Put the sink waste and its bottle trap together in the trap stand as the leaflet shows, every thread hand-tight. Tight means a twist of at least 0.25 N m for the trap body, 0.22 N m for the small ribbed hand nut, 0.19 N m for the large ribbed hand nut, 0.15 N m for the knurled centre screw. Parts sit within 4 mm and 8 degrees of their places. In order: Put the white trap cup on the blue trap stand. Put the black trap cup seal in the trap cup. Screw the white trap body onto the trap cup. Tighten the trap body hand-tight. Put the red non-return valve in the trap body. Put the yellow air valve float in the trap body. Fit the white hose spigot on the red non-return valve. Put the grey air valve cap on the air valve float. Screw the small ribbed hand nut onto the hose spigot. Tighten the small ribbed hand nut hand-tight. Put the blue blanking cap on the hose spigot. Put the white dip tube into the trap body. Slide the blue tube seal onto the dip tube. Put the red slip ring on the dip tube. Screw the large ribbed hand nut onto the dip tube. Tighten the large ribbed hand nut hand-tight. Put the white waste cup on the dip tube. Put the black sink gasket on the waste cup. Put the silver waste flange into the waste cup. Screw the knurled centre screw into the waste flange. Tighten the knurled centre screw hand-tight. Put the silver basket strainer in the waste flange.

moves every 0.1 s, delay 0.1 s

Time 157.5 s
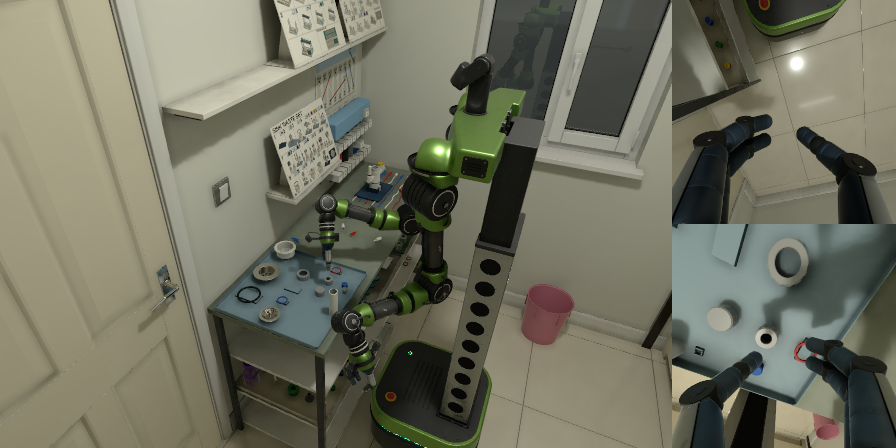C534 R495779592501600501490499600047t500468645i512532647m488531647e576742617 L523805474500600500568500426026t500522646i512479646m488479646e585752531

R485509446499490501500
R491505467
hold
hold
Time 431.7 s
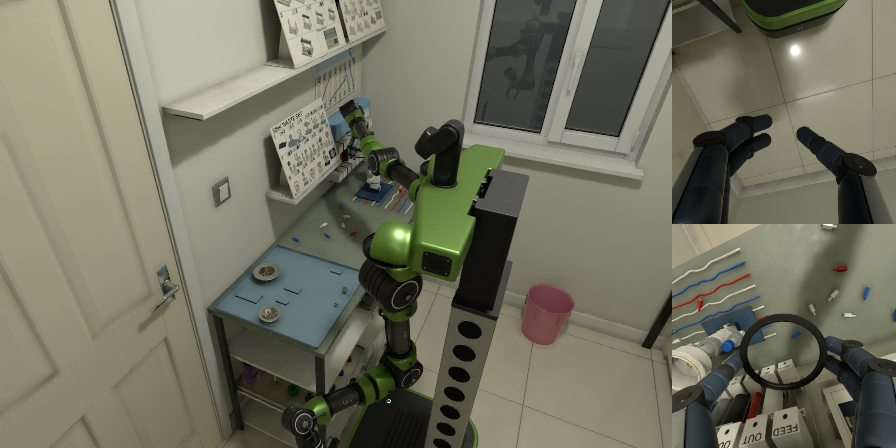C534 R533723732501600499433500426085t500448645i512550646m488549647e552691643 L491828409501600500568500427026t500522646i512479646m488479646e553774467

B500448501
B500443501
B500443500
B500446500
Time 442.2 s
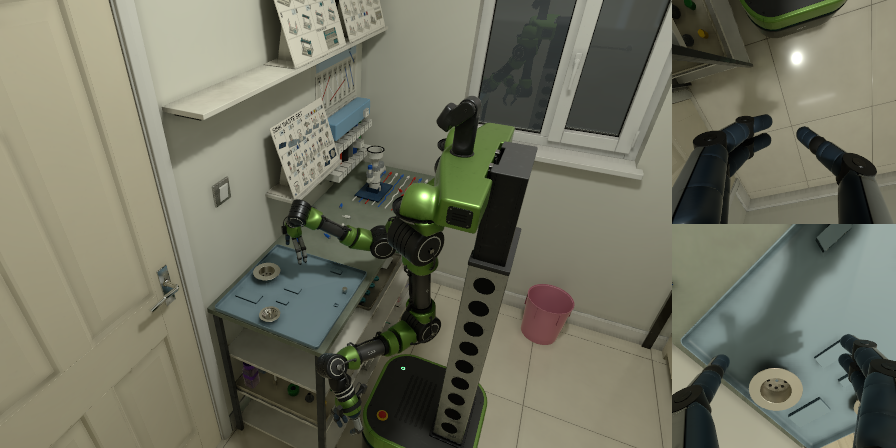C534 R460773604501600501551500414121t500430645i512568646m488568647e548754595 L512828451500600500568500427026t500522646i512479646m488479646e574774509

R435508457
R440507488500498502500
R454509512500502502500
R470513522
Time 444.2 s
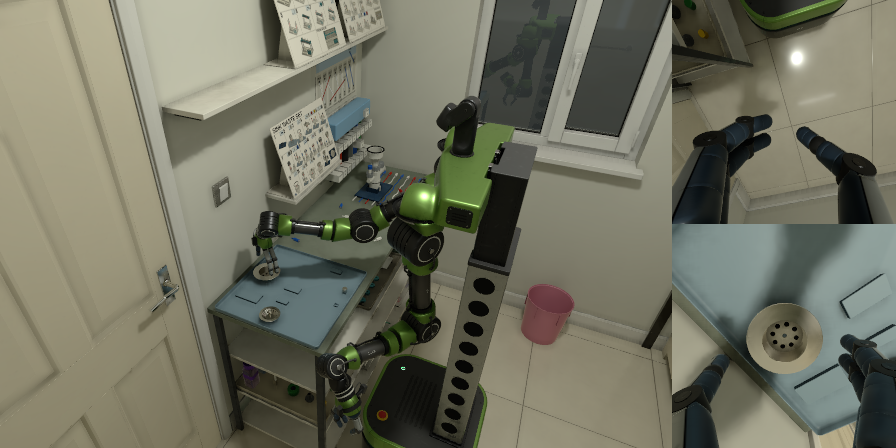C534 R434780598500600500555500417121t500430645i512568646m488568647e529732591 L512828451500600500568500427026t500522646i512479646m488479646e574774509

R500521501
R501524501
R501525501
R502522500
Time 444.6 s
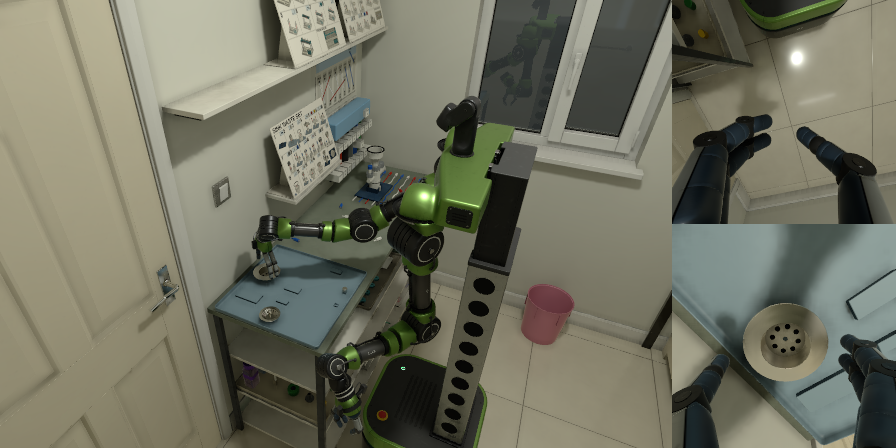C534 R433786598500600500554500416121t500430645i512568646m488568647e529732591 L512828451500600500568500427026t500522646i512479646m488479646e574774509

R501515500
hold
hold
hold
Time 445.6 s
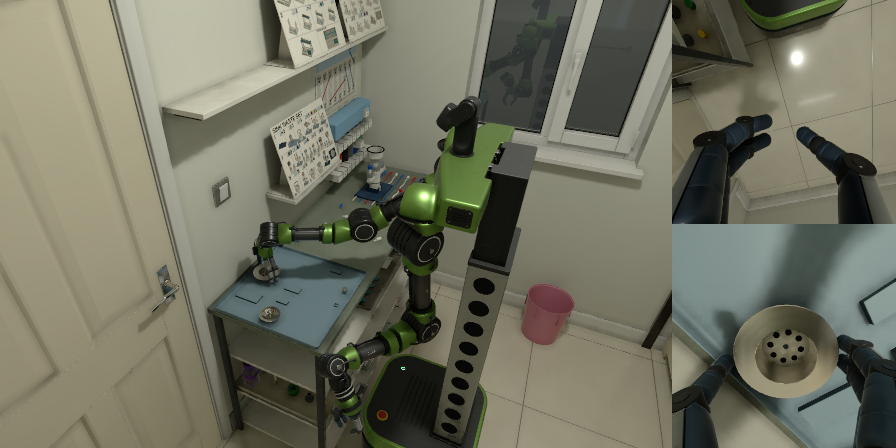C534 R433792598500600500555500416111t500436645i512563646m488564647e529731591 L512828451500600500568500427026t500522646i512479646m488479646e574774509

Rt500506500i500499500m500496500
Rt500501500m500496500
Rt500502501i500497501m500499500
Rt500506501i500493501m500497501
Rt500510501i500491501m500494501
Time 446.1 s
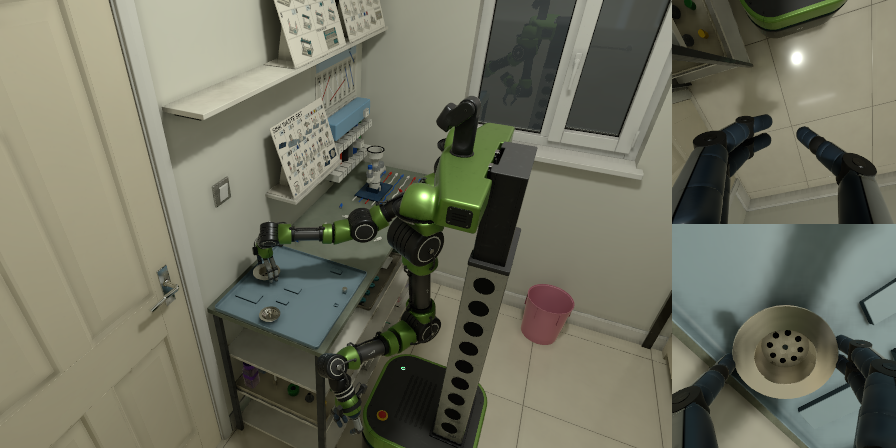C534 R433792598500600500554500416104t500440645i512561646m488561647e529731591 L512828451500600500568500427026t500522646i512479646m488479646e574774509

Rt500511501m500492501
Rt500511501i500492501
hold
Ri500492501
hold
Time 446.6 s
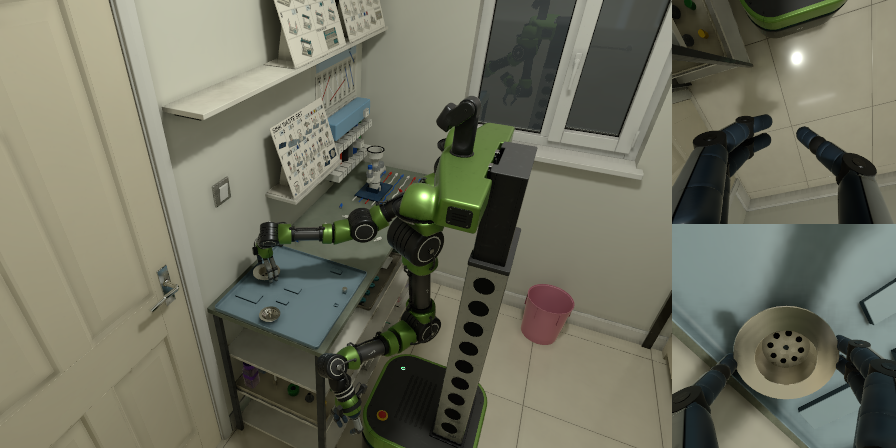C534 R433792598500600500554500416101t500442645i512559646m488560647e529731591 L512828451500600500568500427026t500522646i512479646m488479646e574774509

hold
R503488500
R507479501
R523476505500501500500
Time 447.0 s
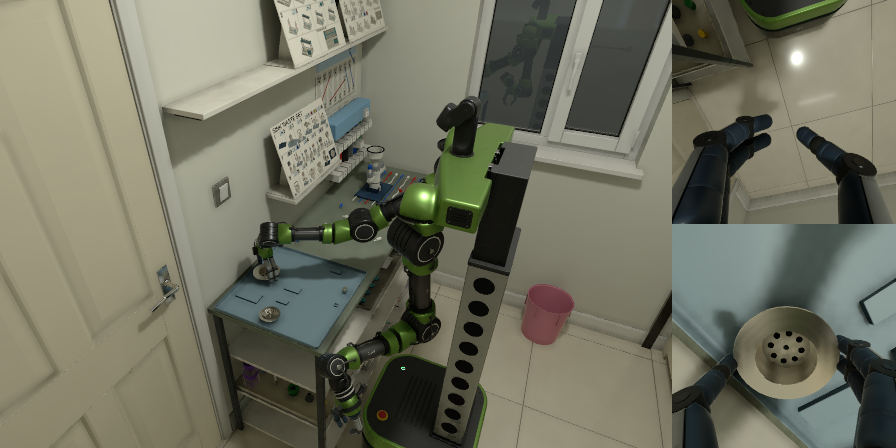C534 R433792598500600500554500416101t500442645i512559646m488560647e529732591 L512828451500600500568500427026t500522646i512479646m488479646e574774509

R542479511500502500500
R559482524500504500500
R569482539500507500500t500510501i500492501m500491501
R573482551500509499500
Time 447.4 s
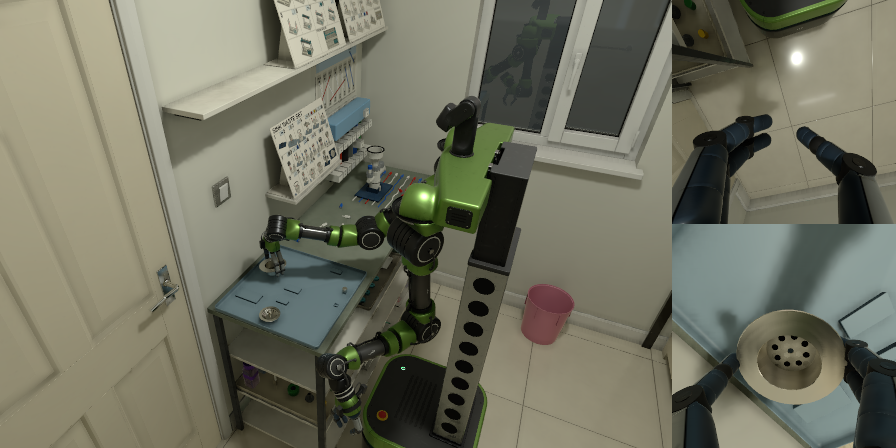C534 R443785601500600500553500415096t500444646i512556647m488558647e538743593 L512828451500600500568500427026t500522646i512479646m488479646e574774509

R575482556500511499500
R575482558500512499500
R575482559500514499500
R575482560500515499500
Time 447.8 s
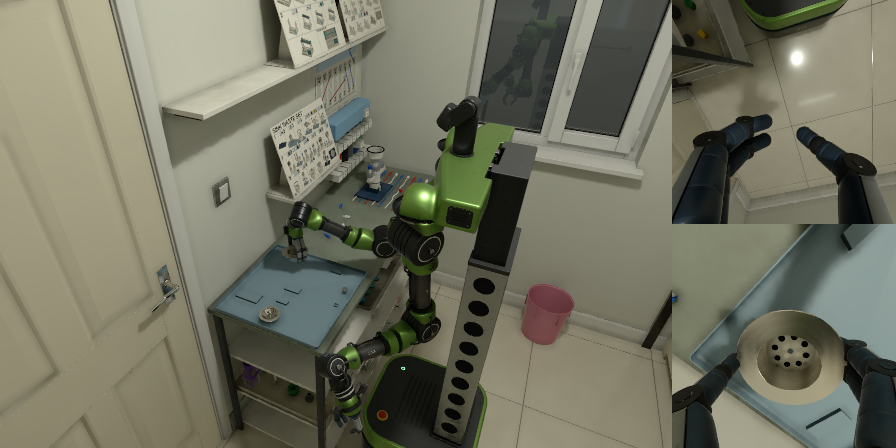C534 R465779617499600500544500410095t500444646i512555647m488557647e553757599 L512828451500600500568500427026t500522646i512479646m488479646e574774509

R574482560500516499500
R573481561500517499500
R571480562500518499500
R569479565501519500500
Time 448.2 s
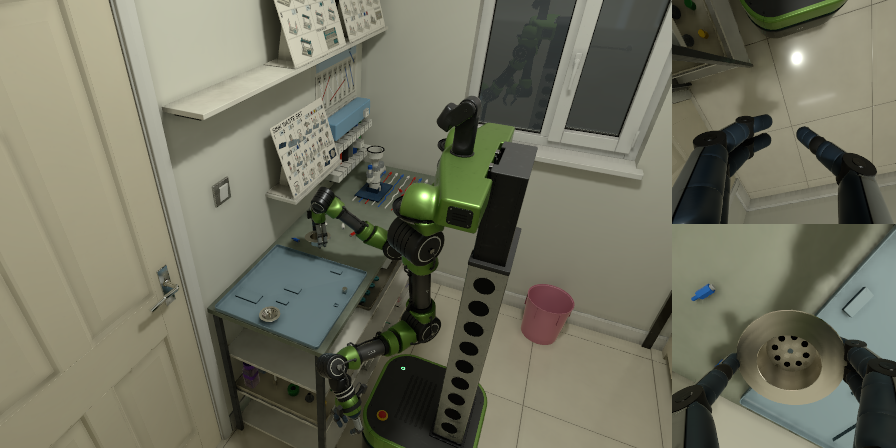C534 R488774635499600500528500404095t500444646i512555647m488557647e565765606 L512828451500600500568500427026t500522646i512479646m488479646e574774509

R566478566502520502500
R564476568505522506500
R562474570508522511500
R559473572510523511500
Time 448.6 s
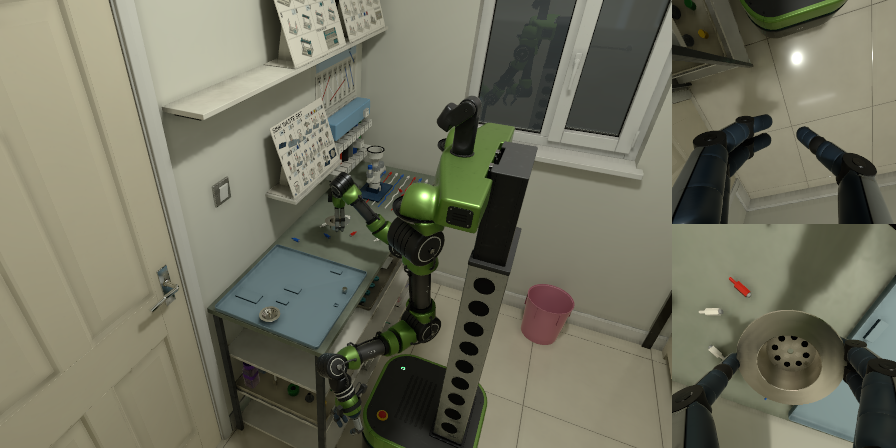C534 R509767656496600501508502400095t500444646i512555647m488557647e573767613 L512828451500600500568500427026t500522646i512479646m488479646e574774509

R556472574510522510500
R551471576507522506500
R548470578505521503500
R544468579503520501500
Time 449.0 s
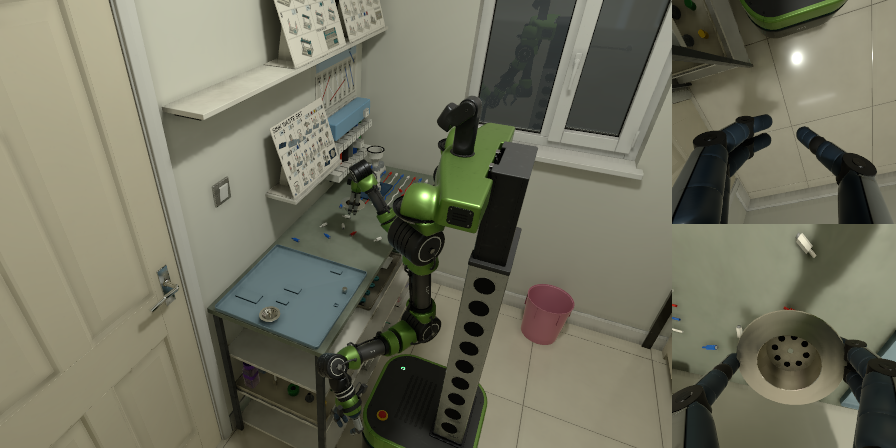C534 R526759678487598512483510402095t500444646i512555647m488557647e579768620 L512828451500600500568500427026t500522646i512479646m488479646e574774509

R541467581502519500500
R538465582501518499500
R535464583500516499500
R532463584496515496500
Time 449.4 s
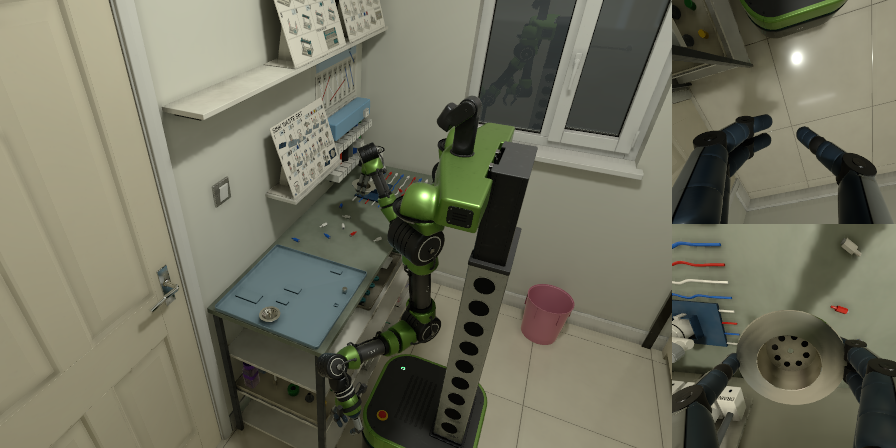C534 R539749703489598517463511408095t500444646i512555647m488557647e576762635 L512828451500600500568500427026t500522646i512479646m488479646e574774509

R531463585490513493500
R530462586487512492500
R530462586486511493500
R530462585490511495500
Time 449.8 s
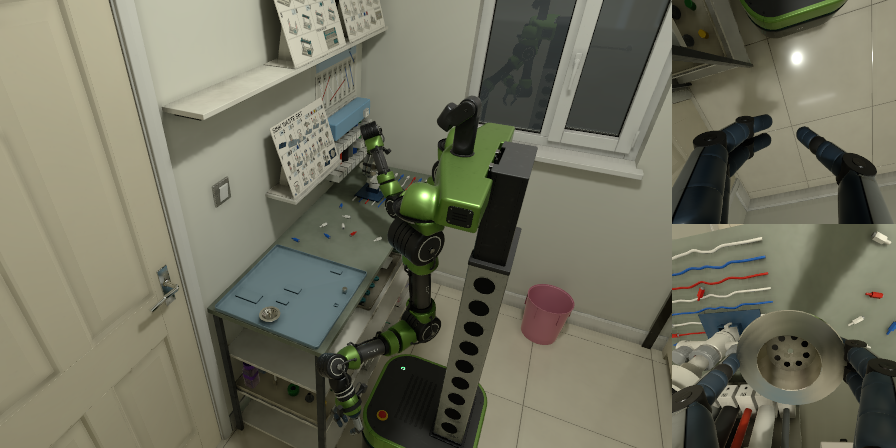C534 R548739730497600509451506413095t500444646i512555647m488557647e573745657 L512827451500600500568500427026t500522646i512479646m488479646e574774509

R530462584495510497500
R522468579499508499500
R510476573
R500485565501503500500
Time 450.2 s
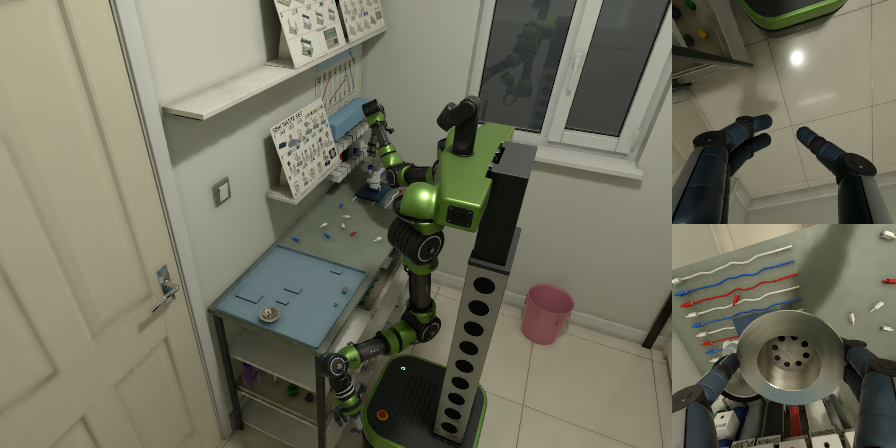C534 R557728756502600499442500419095t500444646i512555647m488557647e574721677 L512827451500600500568500427026t500522646i512479646m488479646e574774509

R495497550
R494507534
R496510518
hold
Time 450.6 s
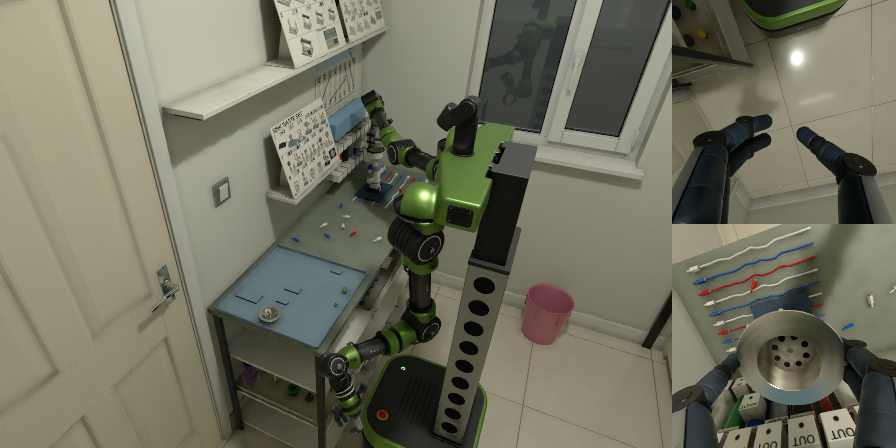C534 R557726774502600499439500420095t500444646i512555647m488557647e575699684 L512827451500600500568500427026t500522646i512479646m488479646e574774509

hold
hold
hold
hold
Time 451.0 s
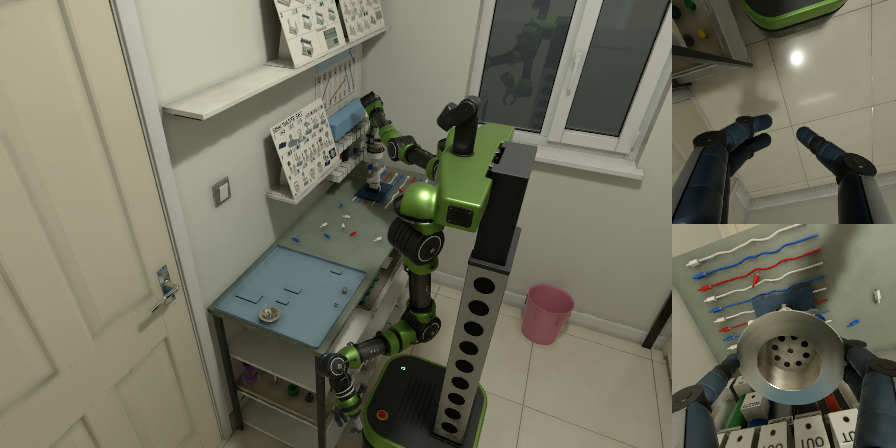C534 R556728776502600500440501420095t500444646i512555647m488557647e575697685 L512827451500600500568500427026t500522646i512479646m488479646e574774509

hold
Rt500509500i500495500m500492501
R500498497
hold
hold
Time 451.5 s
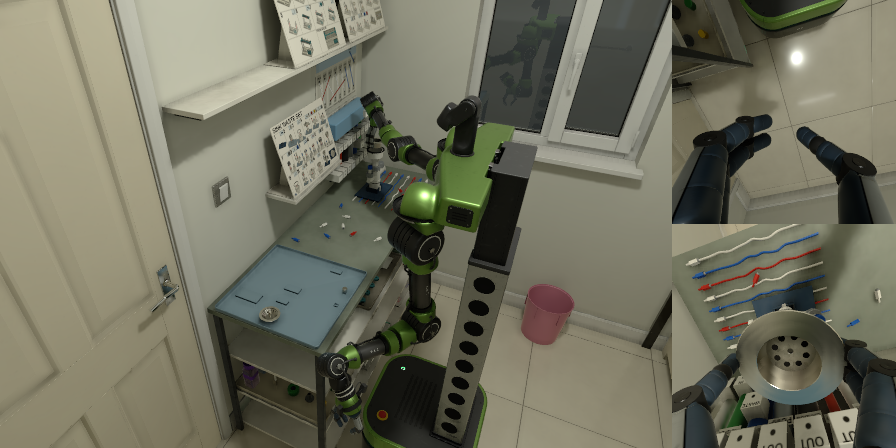C534 R556728776502600500440501420094t500444645i512555646m488557647e575697685 L512827451500600500568500427026t500522646i512479646m488479646e574774509

R500498498
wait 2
R500500497503500497500
R501502496506499495500
R501505496508499493500
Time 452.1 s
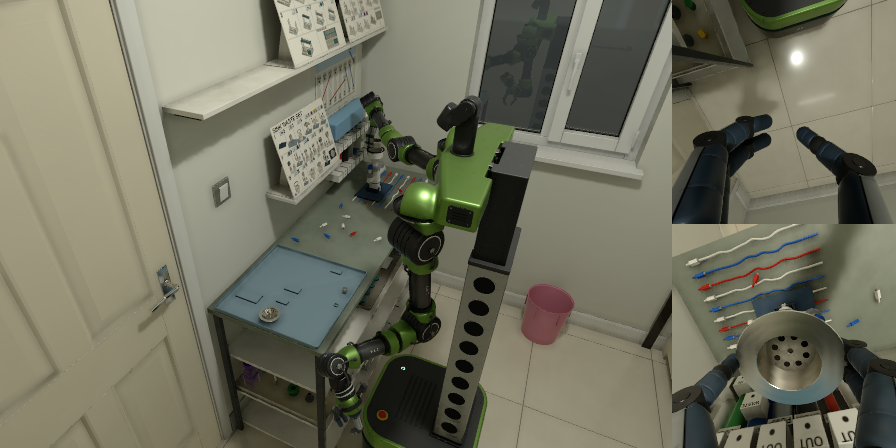C534 R556728776502600501440502420094t500444645i512555646m488557647e574698685 L512827451500600500568500427026t500522646i512479646m488479646e574774509

R501506496508499492500
R501504496506500494500
hold
hold
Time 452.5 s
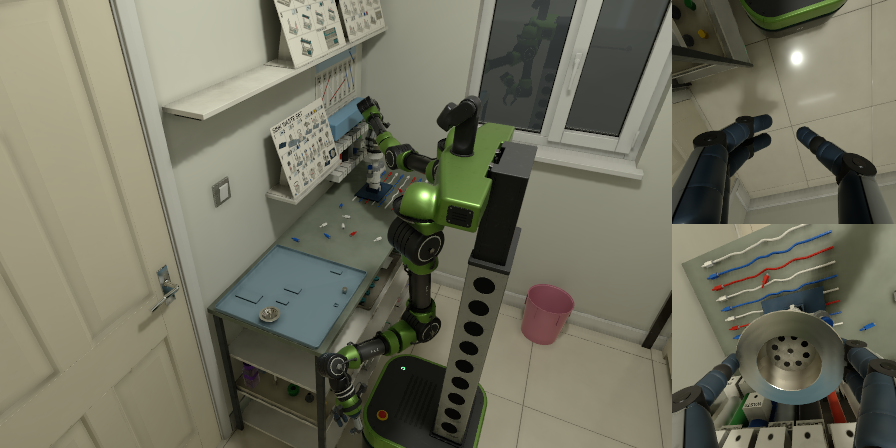C534 R556730775510599509441513420094t500444645i512555646m488557647e573706682 L512827451500600500568499427026t500522646i512479646m488479646e574774509

hold
hold
hold
R501500499
R501503499
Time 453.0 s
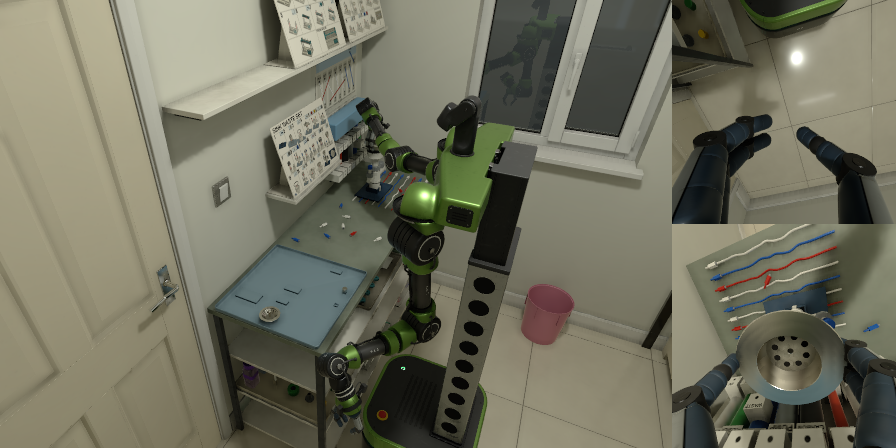C534 R556730775511599510441514421094t500444645i512555646m488557647e572707681 L512827451500600500568500427026t500522646i512479646m488479646e574774509

R501505499
R501506498
R501505498
R501504498
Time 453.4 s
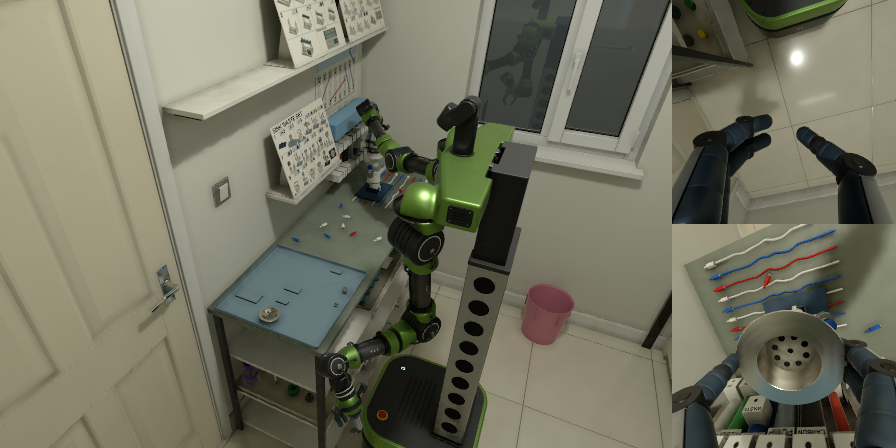C534 R557732775511599510441514421094t500444645i512555646m488557647e572708681 L512827451500600500568500427026t500522646i512479646m488479646e574774509

R501504498
R501504499
R501505499
R501505499500500499500
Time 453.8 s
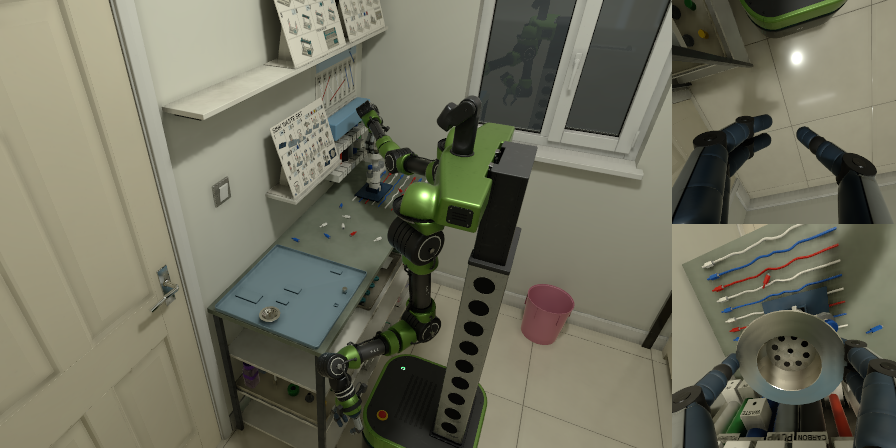C534 R557734775511599510441514421094t500444645i512555646m488557647e573709681 L512827451500600500568500427026t500522646i512479646m488479646e574774509

R501505498
R501505498
R501505498
R501505499
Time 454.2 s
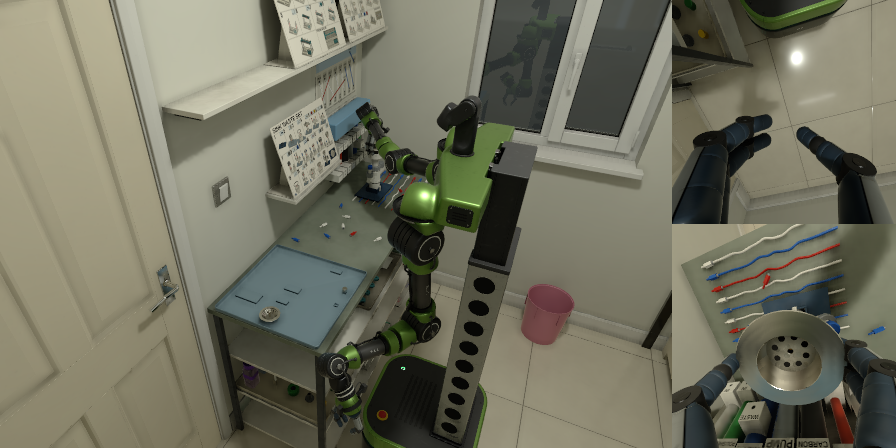C534 R557736775512599510441515421095t500444645i512555646m488557646e573710681 L512827451500600500568500427026t500522646i512479646m488479646e574774509

R501505499
R502506499
R502506499
R502505499
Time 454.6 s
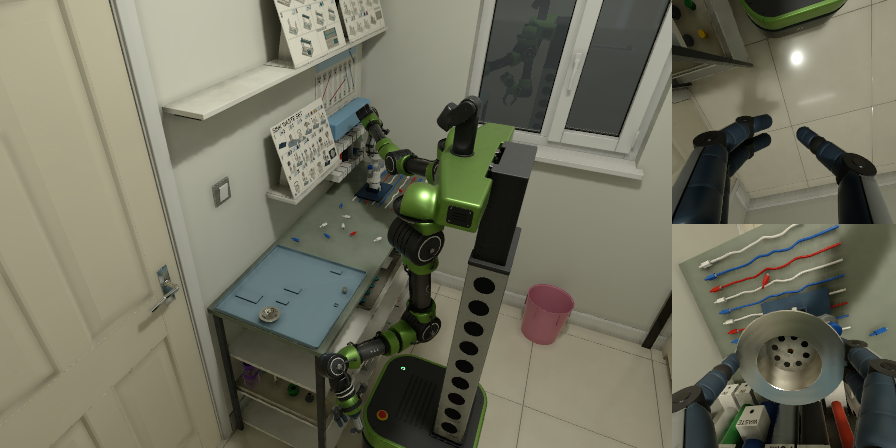C534 R557738775512599509441515421095t500444645i512555646m488557646e573711680 L512827451500600500568500427026t500522646i512479646m488479646e574774509

R501503499
R501502499
hold
hold
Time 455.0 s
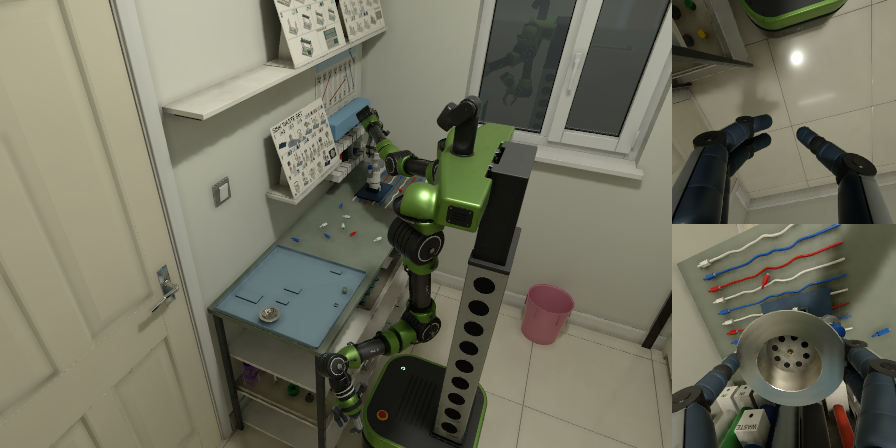C534 R557740776512599510441515421094t500444645i512555646m488557646e573712680 L512827451500600500568500427026t500522646i512479646m488479646e574774509

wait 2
Rt500507501i500497501m500494502
R500500498t500502500i500499500m500498500
Rt500499500i500501500m500501500
Rt500498500i500502500m500502500
Rt500497500i500503500m500503500
Rt500496500i500504500m500504500
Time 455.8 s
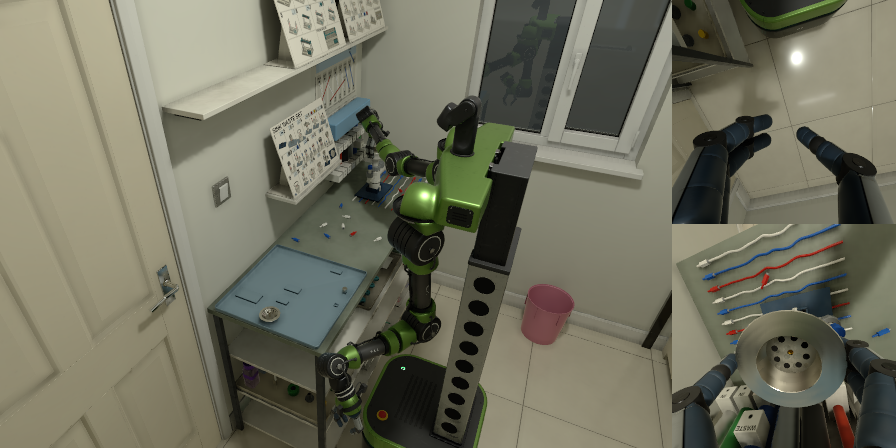C534 R557740776512599510441515421099t500442645i512557646m488559646e573712680 L512827451500600500568500427026t500522646i512479646m488479646e574774509

Rt500488500i500511500m500511500
Rt500485500i500515500m500514500
Rm500510500
Ri500506500
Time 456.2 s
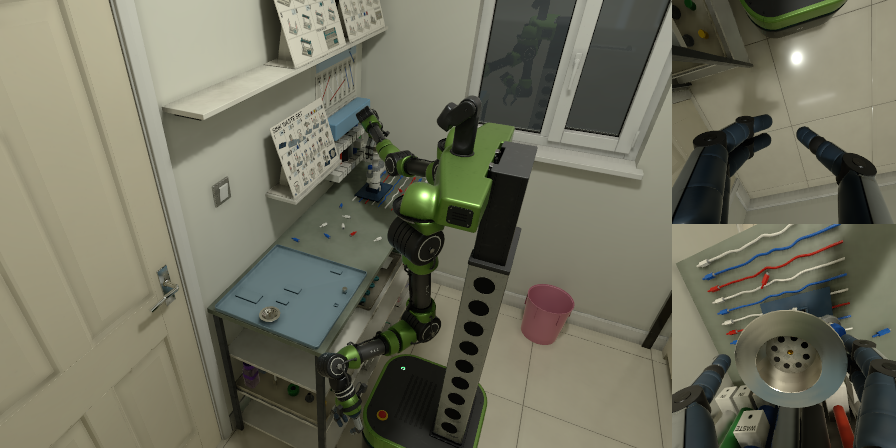C534 R557740776512599510441515421125t500429645i512570646m488572646e573712680 L512827451500600500568500427026t500522646i512479646m488479646e574774509

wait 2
R501497499
R500492498
R499485498500500501500
R498477498498500503500
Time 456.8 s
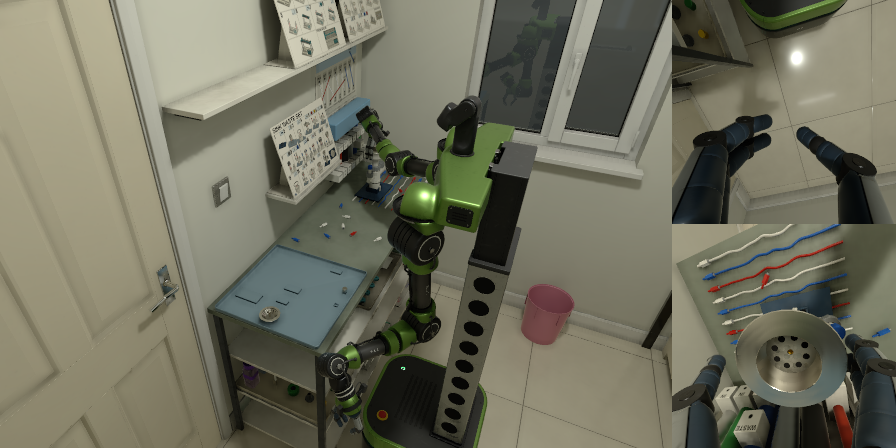C534 R557740776512599510441515421126t500426645i512573646m488574646e573712680 L512827451500600500568500427026t500522646i512479646m488479646e574774509

R498471498496500505500
R498471499493500508500
R499475499492500510500
R500482499493500508500
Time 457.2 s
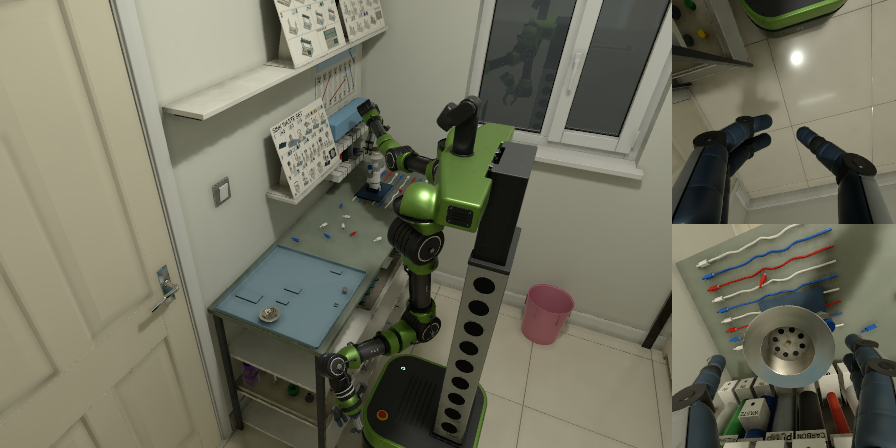C534 R556733775508600506440509420126t500426645i512573646m488574646e573706682 L512827451500600500568500427026t500522646i512479646m488479646e574774509

hold
hold
R500497499
hold
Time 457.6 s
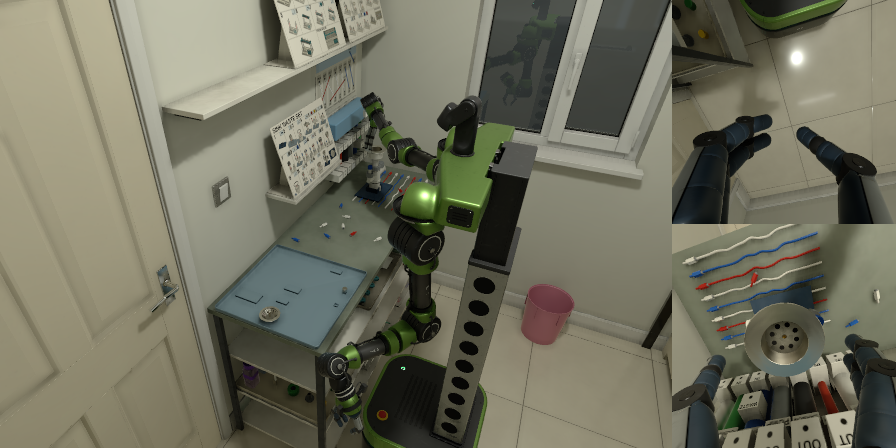C534 R556729775501600500440501420126t500426645i512573646m488574646e575699684 L512827451500600500568500427026t500522646i512479646m488479646e574774509

hold
hold
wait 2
R500489495t500509500i500491500m500491500
R498481489500499500500t500513500i500487500m500488500
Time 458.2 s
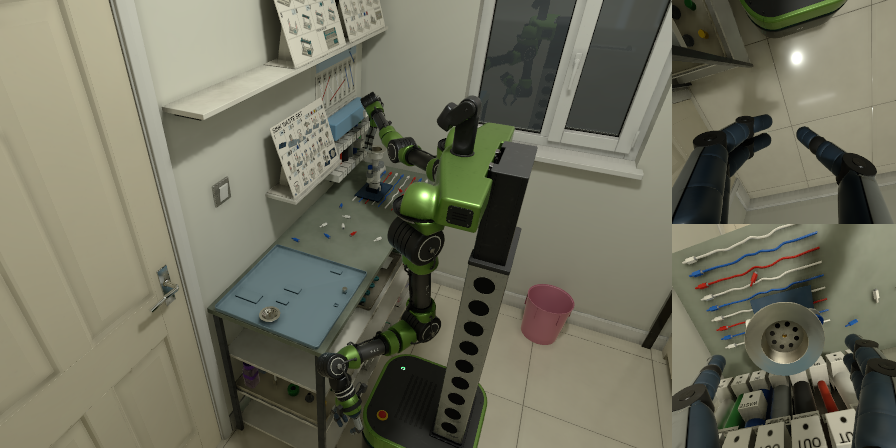C534 R556728776501600500440500420126t500426645i512573646m488574646e575699685 L512827451500600500568500427026t500522646i512479646m488479646e574774509

R494483473500497500500t500512500i500488500m500489500
R491492455500495500500t500512500i500488500m500489500
R487504437500493500500t500512500i500488500m500489500
R485513424500491500500t500512500i500488500m500489500
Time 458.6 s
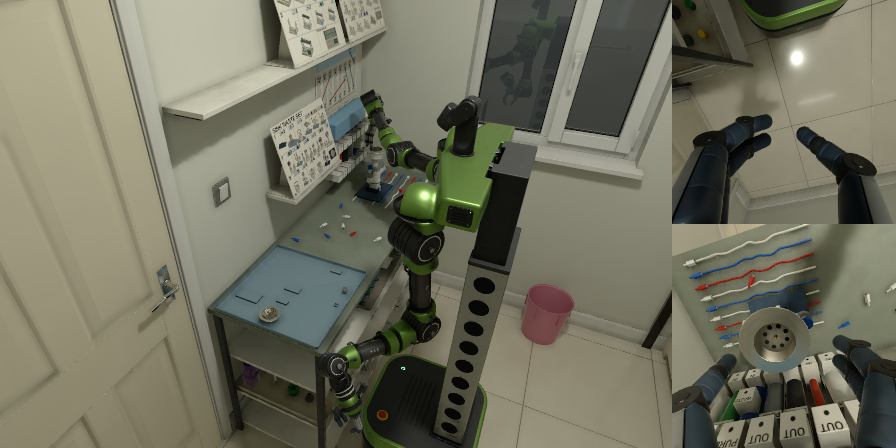C534 R554724770500600500442500418103t500440645i512559647m488560647e574705683 L512827451500600500568500427026t500522646i512479646m488479646e574774509

R483519414503489502500t500512500i500488500m500489500
R483522409508488504500t500512500i500488500m500489500
R483523407514487506500t500512500i500488500m500489500
R484523406517486508500t500512500i500488500m500488500
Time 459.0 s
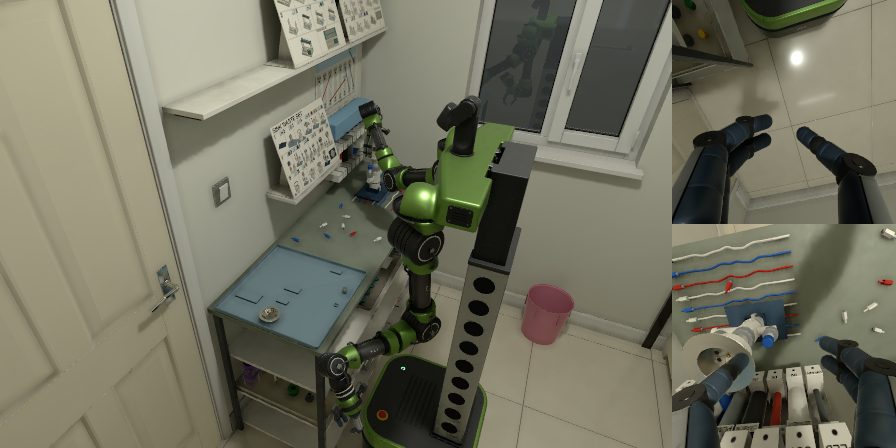C534 R549729746499600505451503413074t500454645i512544647m488547647e571730670 L512827451500600499568499427026t500522646i512479646m488479646e574774509

R484524405515486508500t500512500i500488500m500488500
R483524405511485506500t500512500i500488500m500488500
R483524406506484503500t500512500i500488500m500488500
R482524407502482501500t500505500i500495500m500489500
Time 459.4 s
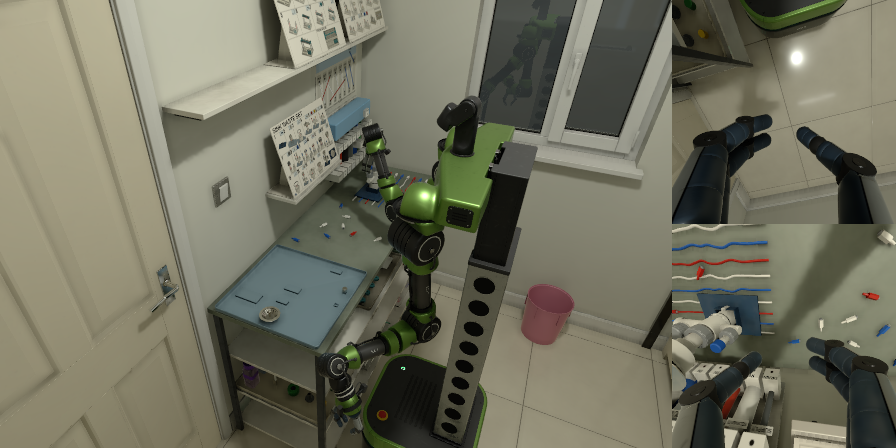C534 R543737717489597521464516408046t500469646i512531647m488533647e573754647 L512827451500600500568499427026t500522646i512479646m488479646e574774509

R482524407500481500500t500505500i500495500m500494500
R482524407499479500500t500501500i500499500m500499500
R482525407499478499500t500505499i500496499m500498499
R482525408500476499500t500501500i500499500
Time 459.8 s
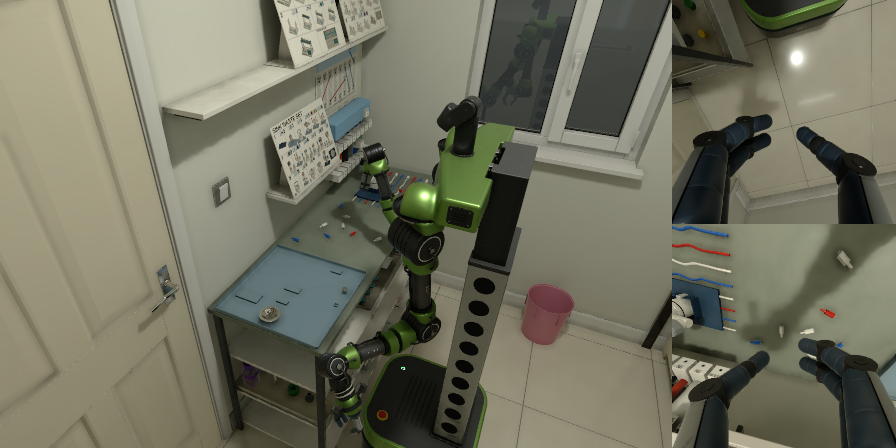C534 R536744688484596521482518403031t500476646i512524647m488524647e577765627 L512828451500600500568499427026t500522646i512479646m488479646e574774509

R482525408500475499500t500504499i500497499m500496499
R482524408499473499500t500500501i500500501m500500501
R482524409498472499500t500499500m500499500
R482524409497471497500
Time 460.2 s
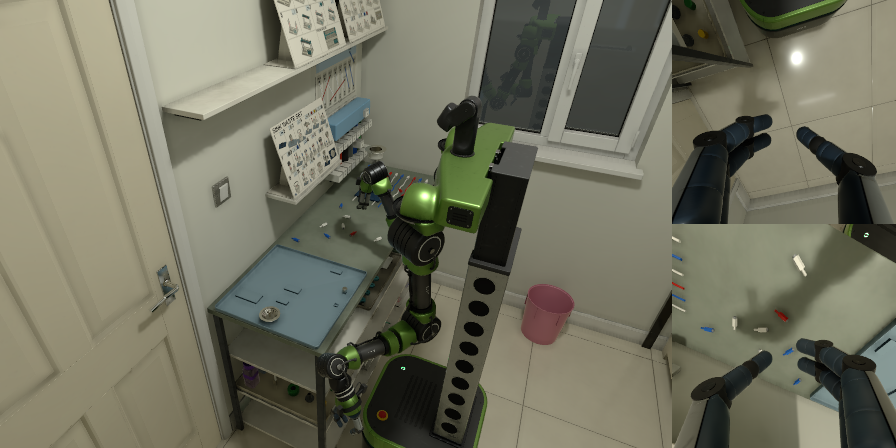C534 R530752660480597517508519402026t500479645i512521646m488522646e586772610 L512828451500600500568500427026t500522646i512479646m488479646e574774509

R481525409497469495500t500499500m500499500
R481525409497468493500
R481525408497468492500i500499499
R480525408496467489500
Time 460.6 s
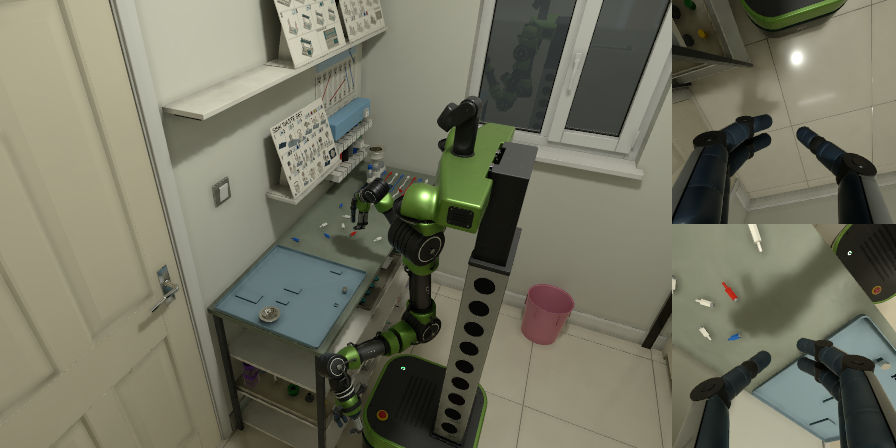C534 R524760631481598509540516410028t500477645i512522647m488522646e595775601 L512828451500600500568500427026t500522646i512479646m488479646e574774509

R480525408496467486500
R480525408497468485500
R480525408499469487500
R481527410499470492500
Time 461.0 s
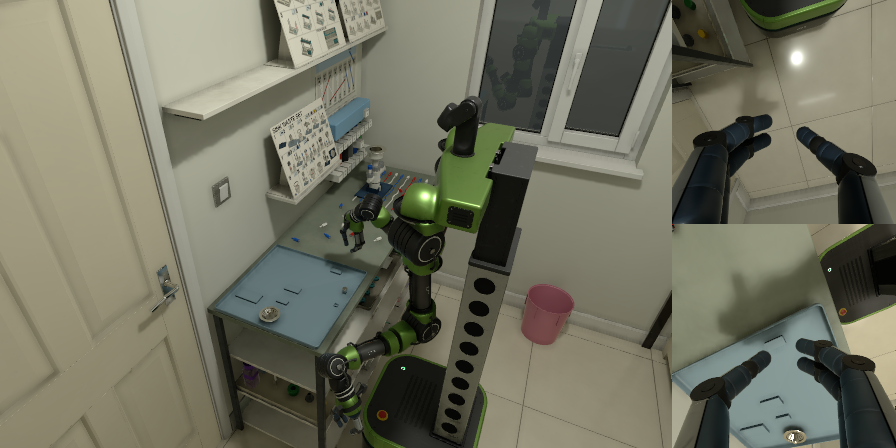C534 R518768603493600501570506428027t500477645i512521646m488521647e594774597 L512828451500600500568500427026t500522646i512479646m488479646e574774509

R485529420499474496500
R490531443499482498500
R495529466499489500500
R498521484
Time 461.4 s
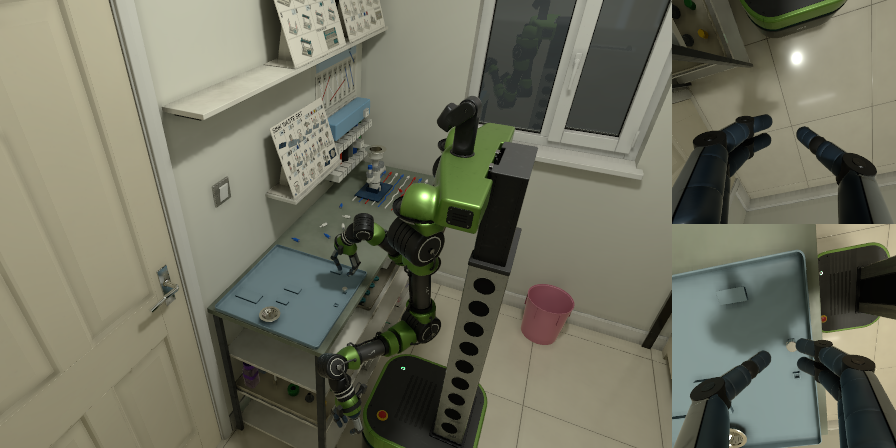C534 R512776578500600501587500451027t500477645i512521646m488521647e591774592 L512828451500600500568500427026t500522646i512479646m488479646e574774509

hold
hold
hold
hold
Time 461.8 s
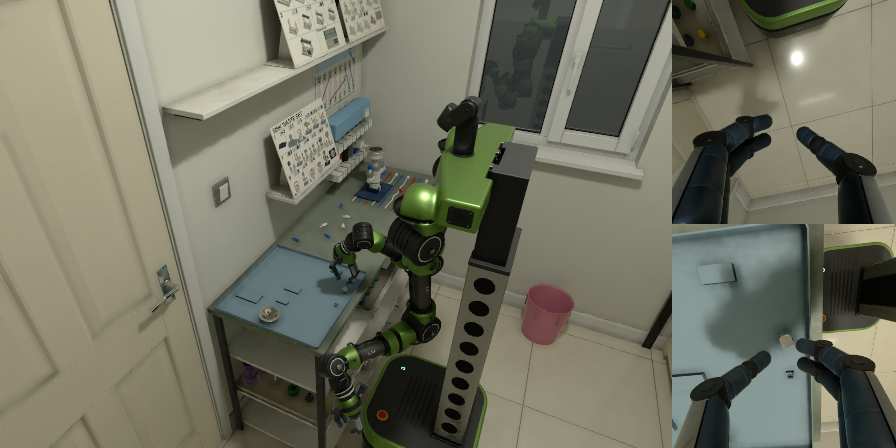C534 R511782574500600500589500455027t500477645i512521646m488521647e594774592 L512828451500600500568500427026t500522646i512479646m488479646e574774509

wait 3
R502500501
R502500502
hold
hold
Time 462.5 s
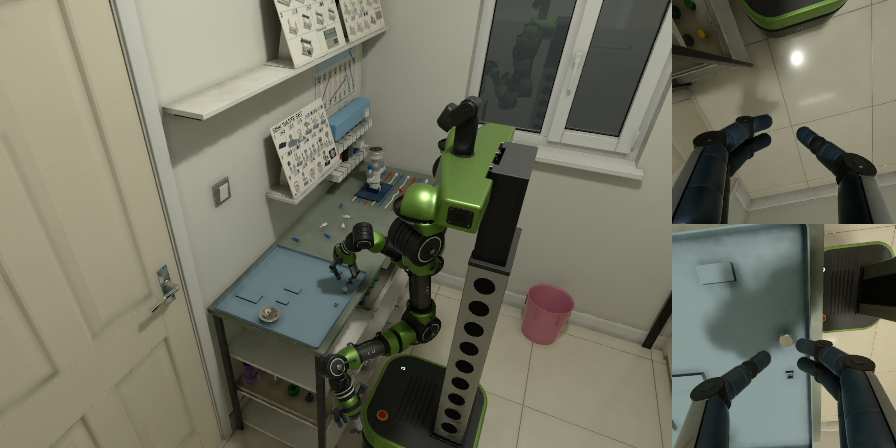C534 R512782574500600500589500455027t500477645i512521646m488521647e594774592 L512828451500600500568500427026t500522646i512479646m488479646e574774509

hold
R501503500t500502500i500498500m500498500
R502506500t500510500i500490500m500495500
R502510500
R503512500t500505500i500496500m500495500
